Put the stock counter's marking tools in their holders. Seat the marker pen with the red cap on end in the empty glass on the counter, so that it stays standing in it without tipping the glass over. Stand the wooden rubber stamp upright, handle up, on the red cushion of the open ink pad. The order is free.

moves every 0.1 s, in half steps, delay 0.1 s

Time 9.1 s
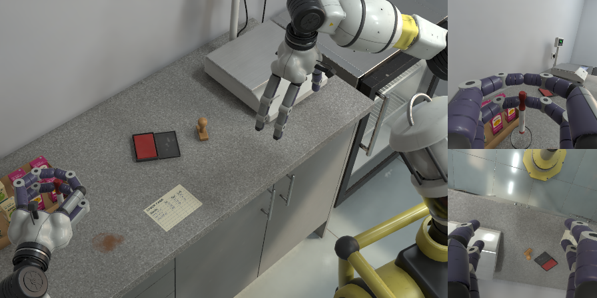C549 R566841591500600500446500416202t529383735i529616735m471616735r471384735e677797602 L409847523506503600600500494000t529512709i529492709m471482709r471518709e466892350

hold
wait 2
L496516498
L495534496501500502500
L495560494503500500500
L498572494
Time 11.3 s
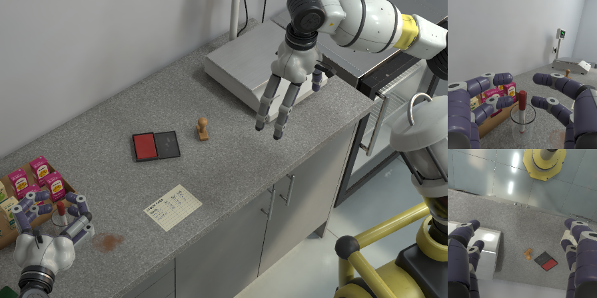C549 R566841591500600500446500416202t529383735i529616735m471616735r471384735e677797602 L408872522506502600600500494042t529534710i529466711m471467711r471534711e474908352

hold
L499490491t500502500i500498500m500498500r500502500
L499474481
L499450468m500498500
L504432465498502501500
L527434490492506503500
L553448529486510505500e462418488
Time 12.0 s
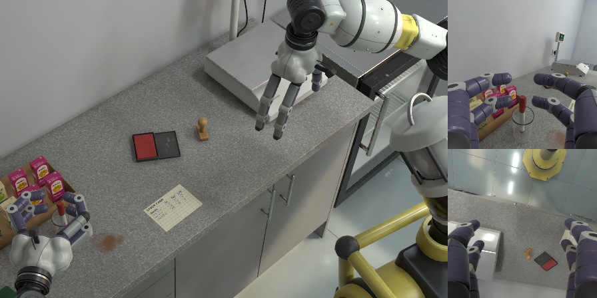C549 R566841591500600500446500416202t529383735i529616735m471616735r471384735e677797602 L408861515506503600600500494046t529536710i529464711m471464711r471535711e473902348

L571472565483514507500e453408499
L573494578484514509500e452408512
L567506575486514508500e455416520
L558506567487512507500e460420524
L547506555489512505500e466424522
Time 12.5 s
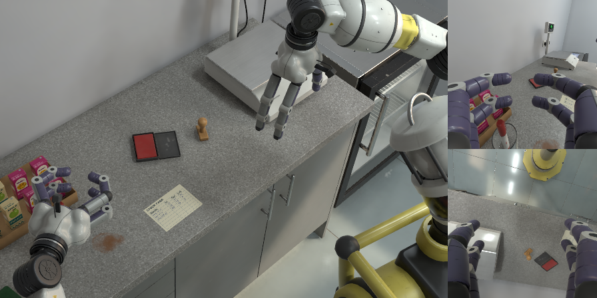C549 R566841591500600500446500416202t529383735i529616735m471616735r471384735e677797602 L426857532517517597598505482046t529536710i529464711m471464711r471535711e461878350

L537504545491508504500e473424517
L527506535492506503500e479442515
L523506528495506504500e484474522
L521506529495506504500e486504532
L521506532494506502500e489526543
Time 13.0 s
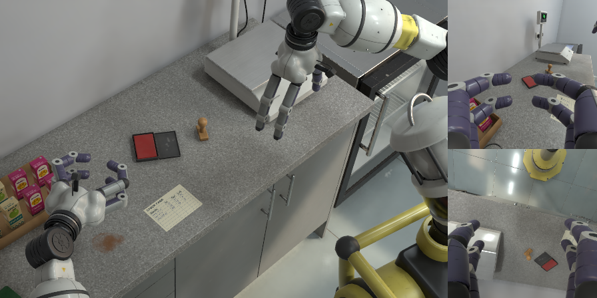C549 R566841591500600500446500416202t529383735i529616735m471616735r471384735e677797602 L435859542522525594597507475046t529536710i529464711m471464711r471535711e455867356

L527504537492506503500e488542555
L533504545491506504500e487554571
L535506549491508504500e487560581
L540504552491508504500e489562594
L554508562487510507500e491564615
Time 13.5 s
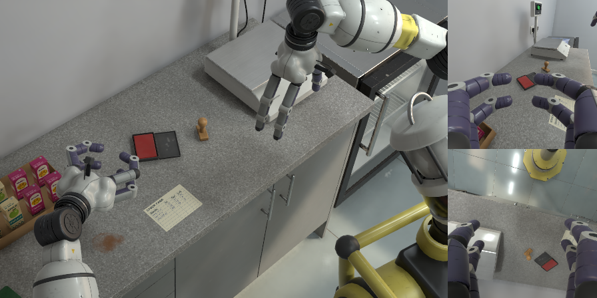C549 R566841591501600500446500416202t529383735i529616735m471616735r471384735e677797602 L443861552527533590595509468046t529536710i529464711m471464711r471535711e453881375

L567510575485512506500e489542621
L570508583483514507500e487514623
L567506580483514507500e488496617
L567504580484514509500e493490621
L568510584481514508500
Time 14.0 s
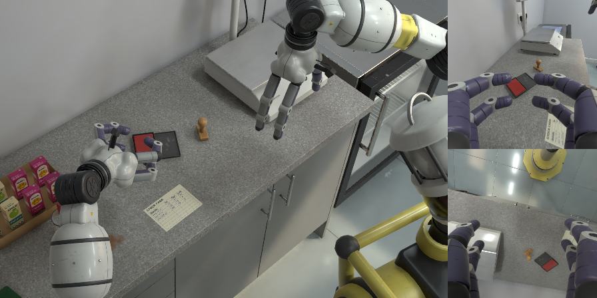C549 R566841591501600500446500416202t529383735i529616735m471616735r471384735e676797602 L461863571535546581589509456046t529536710i529464711m471464711r471535711e450885407

L570510587483512507500
L576508588484512509500
L578506584484512509500
L574506582483512510500
L569508586483514510500
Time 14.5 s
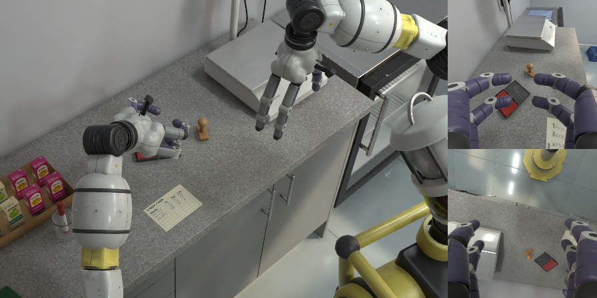C549 R566841591501600500446500416202t529383735i529616735m471616735r471384735e676797602 L480866593541560568582507444046t529536710i529464711m471464711r471535711e454879440

L568508587484514509500
L569510589484512509500
L572512586484510509500
L572512583484510509500
L569520579485512511500
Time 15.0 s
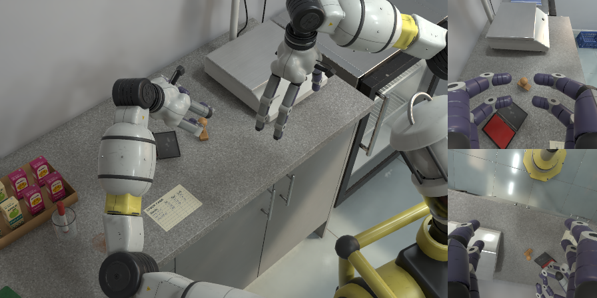C549 R566841591501600500446500416202t529383735i529616735m471616735r471384735e677797602 L499870614545573552573503432046t529536710i529464711m471464711r471535711e465867472

L554542565485512511500
L534562544487508509500
L514558522495502506500
L504542509500500503500
L498520501
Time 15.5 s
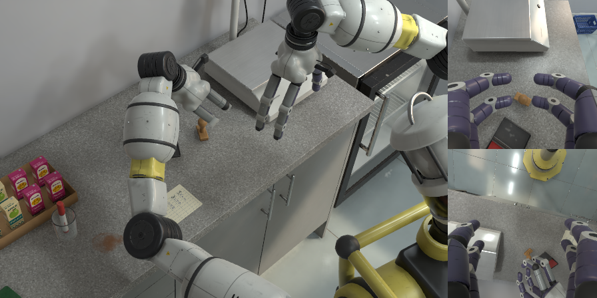C549 R566841591500600500446500416202t529383735i529616735m471616735r471384735e677797602 L509882626544581539567499425046t529536710i529464711m471464711r471535711e475863486

hold
hold
hold
L502514499
L500530497e500522497
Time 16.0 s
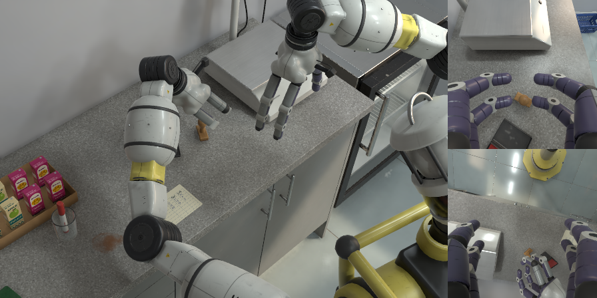C549 R566841591500600500446500416202t529383735i529616735m471616735r471384735e677797602 L509883626544581540567500426046t529536710i529464711m471464711r471535711e474865485

L500550497498500501500e503534493
L500554497t500496500i500506500m500505500r500495500
L503544498
L502524499t500495500i500506500m500505500r500495500
L500508500i500506500m500505500r500495500
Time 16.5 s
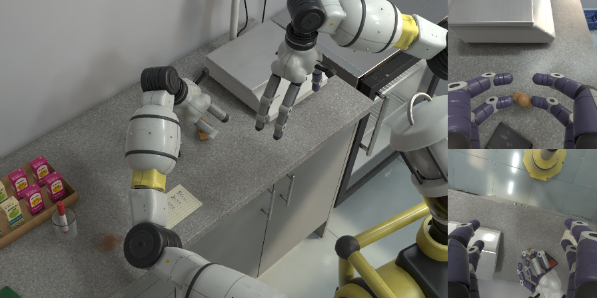C549 R566841591500600500446500416202t529383735i529616735m471616735r471384735e677797602 L509894625543581539567500426037t529532710i529469711m471468711r471531711e474871483

L500504500t500497500i500506500m500505500r500495500
Lt500497500i500506500m500505500r500495500
Lt500496500i500506500m500505500r500495500
Lt500496500i500506500m500500499r500500499
Lt500496500i500506499m500500499r500501499
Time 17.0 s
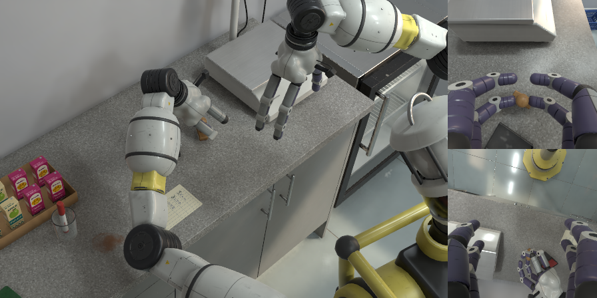C549 R566841591500600500446500416202t529383735i529616735m471616735r471384735e677797602 L509895625543581539567500426023t529527711i529479711m471474711r471526711e474872483

Lt500496500i500506499
Lt500496500i500505500
Lt500496500i500505500
Lt500496500i500505500
Lt500496500i500505500
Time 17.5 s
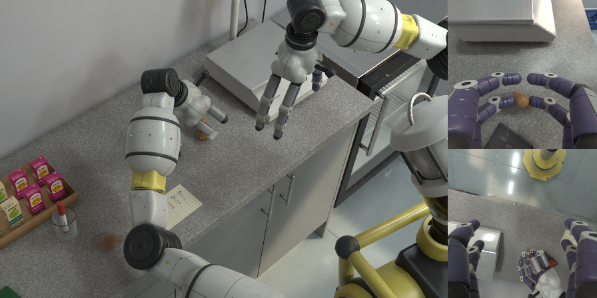C549 R566841591500600500446500416202t529383735i529616735m471616735r471384735e677797602 L509895625543581539567500426008t529520711i529487711m471473711r471527711e474872483

Lt500497500
Lt500497500
Lt500497500
Lt500496500
hold
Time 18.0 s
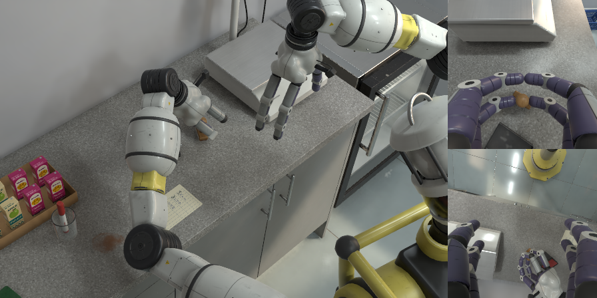C549 R566841591500600500446500416202t529383735i529616735m471616735r471384735e677797602 L509895625543581539567500426000t529515711i529491711m471473711r471527711e474872483

Lt500496500
hold
Lt500496499
Lt500500498i500504498m500503499r500497499
Lt500498497i500508496m500507497r500493497
Lt500495495i500512493m500511495r500489495
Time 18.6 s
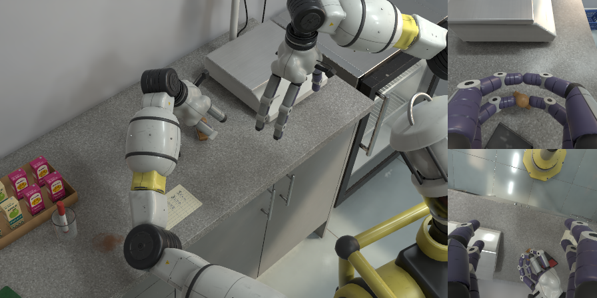C549 R566841591500600500446500416202t529383735i529616735m471616735r471384735e677797602 L509895625543581539567500426000t529513711i529491711m471474710r471526710e474872483

Lt500492495i500513492m500513494r500487494
L500490500r500488495
L497474500
L485452493
L470436482500502500500
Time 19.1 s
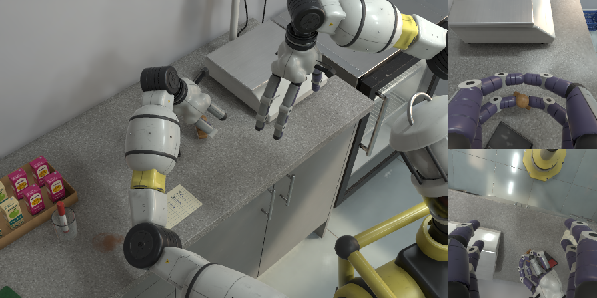C549 R566841591500600500446500416202t529383735i529616735m471616735r471384735e677797602 L508890625543581539567500426000t529512710i529492710m471475709r471525709e474869484

L444440474m500511495
L421460466500502500500
L407486463
L409498462499504498500
L409500462
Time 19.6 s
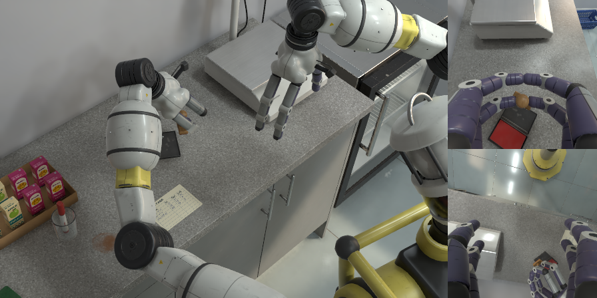C549 R566841591500600500446500416202t529383735i529616735m471616735r471384735e677797602 L489881617545581538565500424000t529512710i529492710m471475709r471525709e468862478

L409496462498502501500
L408502461
L410512464500502503500
L431526473
L459534485498500501500
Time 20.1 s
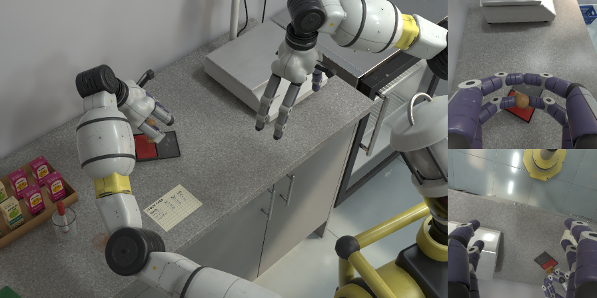C549 R566841591500600500446500416202t529383735i529616735m471616735r471384735e677797602 L466883607546581537563500423000t529512710i529492710m471475709r471525709e464859473

L485528493
hold
hold
hold
hold
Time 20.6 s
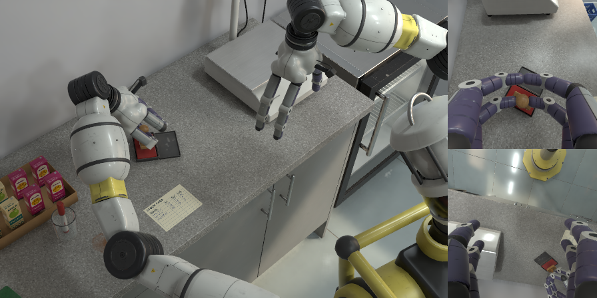C549 R566841591500600500446500416202t529383735i529616735m471616735r471384735e677797602 L464887606545581537563500423000t529512710i529492710m471475709r471525709e464860472

hold
hold
hold
L500500500
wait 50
L500508503500496500500
L500516503500490500500
L500524503500490500500
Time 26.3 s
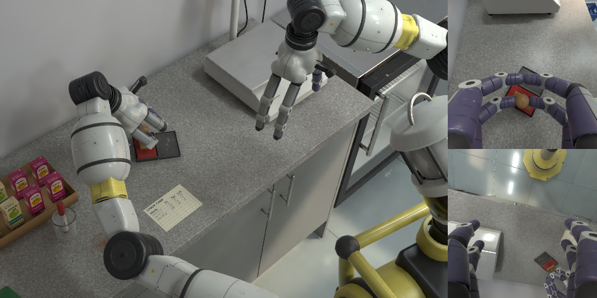C549 R566841591500600500446500416202t529383735i529616735m471616735r471384735e677797602 L464888607544581538566500425000t529512710i529492710m471475709r471525709e463862471

L498524501t500494496i500511493r500489495e499524491
L498518501500498500500t500501498i500502497m500506497r500495497
Lt500515501i500484501m500495501r500505501
L501500502t500521503i500474503m500488503r500512503
Lt500520504i500473504m500486504r500513504
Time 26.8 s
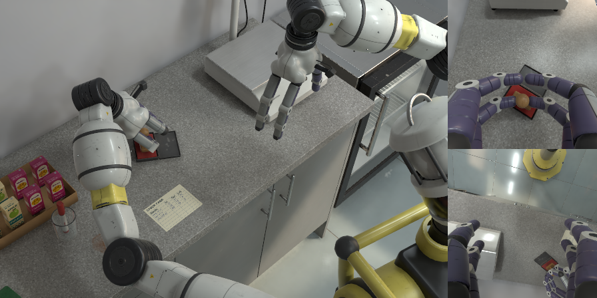C549 R566841591500600500446500416202t529383735i529616735m471616735r471384735e677797602 L464892607543581539568500427023t529526711i529478711m471471711r471530710e463865469

L500502500t500511502m500491502
Lr500503500
hold
hold
L500482500
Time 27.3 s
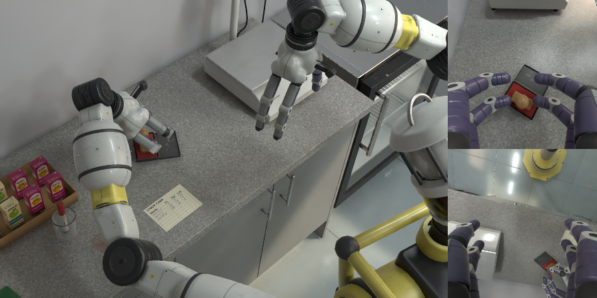C549 R566841591500600500446500416202t529383735i529616735m471616735r471384735e677797602 L464892607543581539568500427050t529538713i529462713m471462713r471538712e463865469

L500462500t500501504i500494511m500495511r500506512
L505430496t500511518i500488519m500489519r500511520
L512410489t500525519i500473518m500473518r500527518
L526402471t500535513i500473508m500473508r500528508
L537412459t500538504i500463503m500463503r500537503
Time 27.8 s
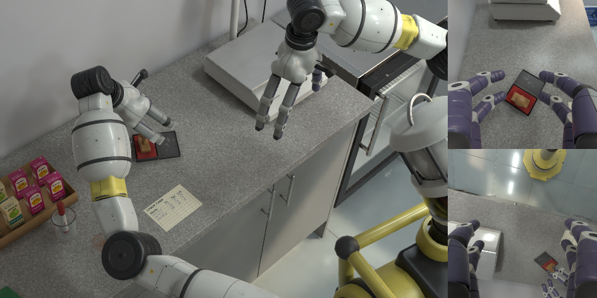C549 R566841591500600500446500416202t529383735i529616735m471616735r471384735e677797602 L467874605543581540568500427103t529564734i529436733m471436733r471564734e462857469

L538436460t500537500i500465501m500465501r500535501
L532456469t500537500i500461501m500460501r500539501
L522476479t500525500i500479501m500479501r500521501
L513488488t500512500i500485499m500485499r500515499
L505496496t500504500
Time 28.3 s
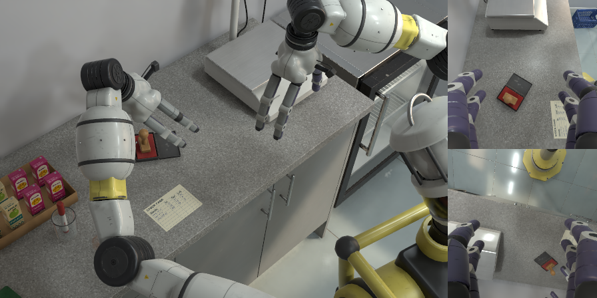C549 R566841591500600500446500416202t529383735i529616735m471616735r471384735e677797602 L474863597541582540569501427202t529615735i529387735m471388735r471613735e459855464

L502500499
hold
hold
hold
hold
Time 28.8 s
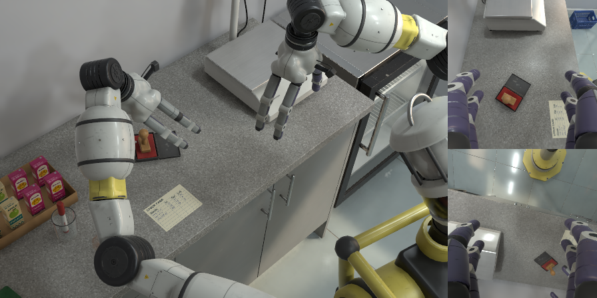C549 R566841591500600500446500416202t529383735i529616735m471616735r471384735e677797602 L474863597543581539568500427202t529617735i529384734m471383734r471617735e459855465

hold
hold
hold
hold
hold
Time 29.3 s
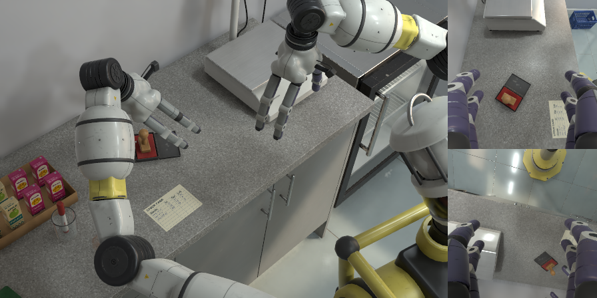C549 R566841591500600500446500416202t529383735i529616735m471616735r471384735e677797602 L474863597543581539568500427202t529617735i529384734m471383734r471617735e459855465

done
